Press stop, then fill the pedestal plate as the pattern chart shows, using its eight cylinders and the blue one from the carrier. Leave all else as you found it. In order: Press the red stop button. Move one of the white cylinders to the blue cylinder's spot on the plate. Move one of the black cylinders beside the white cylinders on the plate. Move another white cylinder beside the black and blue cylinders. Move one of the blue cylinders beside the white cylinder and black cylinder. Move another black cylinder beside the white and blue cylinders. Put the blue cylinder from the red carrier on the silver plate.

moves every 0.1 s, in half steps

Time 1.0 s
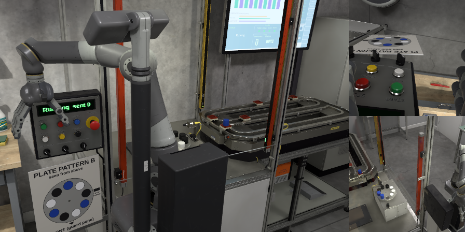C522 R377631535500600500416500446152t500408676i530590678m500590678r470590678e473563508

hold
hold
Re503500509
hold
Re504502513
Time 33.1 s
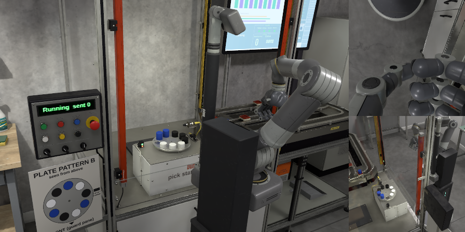C522 R622652605500600500443500582000t500500676i530514633m500515632r470514633e618575504

B570500501
B568500500
B567500500
B564500500
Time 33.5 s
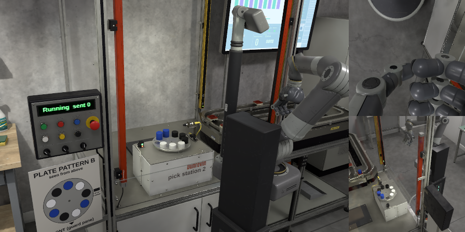C522 R646652622500600500442500582000t500500676i530514633m500515632r470514633e643575521

B560500500
B555500500
B550500501
B545500501
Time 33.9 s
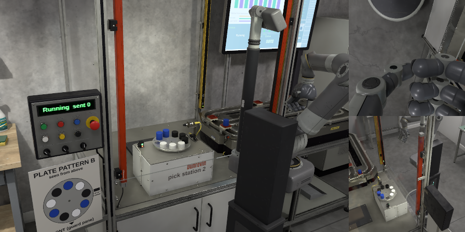C522 R666652636500600500442500582000t500500676i530514633m500515632r470514633e663575536

B539500500
B533500500
B527500500
B520500500
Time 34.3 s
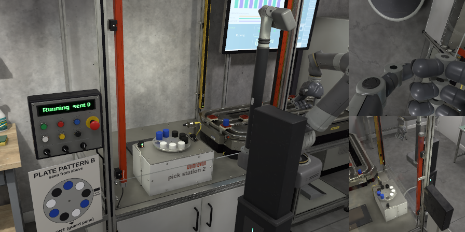C522 R677652644500600500442500582000t500500676i530514633m500515632r470514633e676575545

B512500500
B506500500
B501500503
B499500509
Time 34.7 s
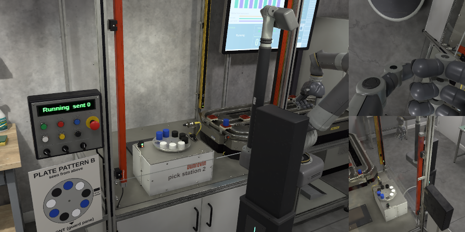C522 R678652645500600500442500581000t500500676i530514633m500515632r470514633e679575547

B500500516
B500500524
R500500502500498500500 B500500531
B500500538
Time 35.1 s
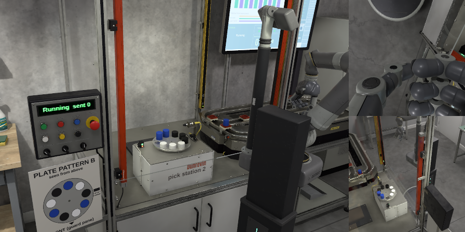C522 R672652649500600500435500576000t500500676i530514633m500515632r470514633e681575550

B500500545
B500500551
B500500556
B500500561
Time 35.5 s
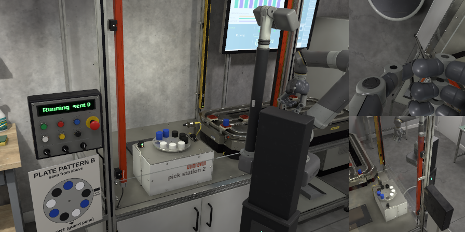C522 R660652654500600500423500564000t500500676i530514633m500515632r470514633e684575558

B500500566
B500500571
B500500575
B500500577
